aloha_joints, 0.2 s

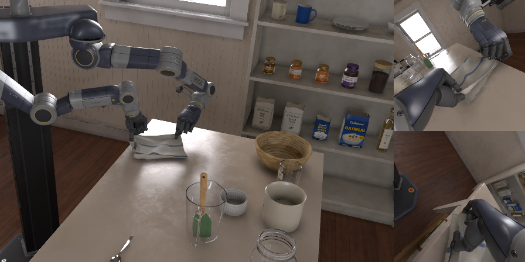R joints -78 58 9 41 11 -86 -78, 192 351 15, 31 -3 -95, -80 53 -28, 24, tips 17 19 107, 16 74 108, 6 43 74, -10 40 66, -21 39 59. L joints 59 87 131 56 -100 -111 -155, 237 523 25, 10 -37 -92, -64 69 -34, 0, tips 15 -40 125, 17 -52 126, 6 -45 63, -10 -43 56, -22 -42 51. Torso joints 654. Camera 1602 -218 904, -75 46 -48, 48 87 7
[1.031, 1.517, 2.291, 0.969, -1.746, -1.942, -2.712, 0.00, 0.015, -0.040, 0.125, 0.017, -0.052, 0.126, 0.006, -0.045, 0.063, -0.010, -0.043, 0.056, -0.022, -0.042, 0.051, -1.354, 1.011, 0.162, 0.714, 0.186, -1.502, -1.368, 0.25, 0.017, 0.019, 0.107, 0.016, 0.074, 0.108, 0.006, 0.043, 0.074, -0.010, 0.040, 0.066, -0.021, 0.039, 0.059, 0.654]

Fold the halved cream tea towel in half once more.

[1.031, 1.516, 2.289, 0.970, -1.746, -1.942, -2.715, 0.00, 0.021, -0.083, 0.099, 0.027, -0.009, 0.097, 0.006, -0.045, 0.063, -0.011, -0.043, 0.056, -0.021, -0.041, 0.051, -1.355, 1.005, 0.162, 0.721, 0.186, -1.504, -1.367, 0.25, 0.017, 0.019, 0.107, 0.016, 0.074, 0.108, 0.006, 0.044, 0.074, -0.010, 0.040, 0.066, -0.021, 0.039, 0.059, 0.654]
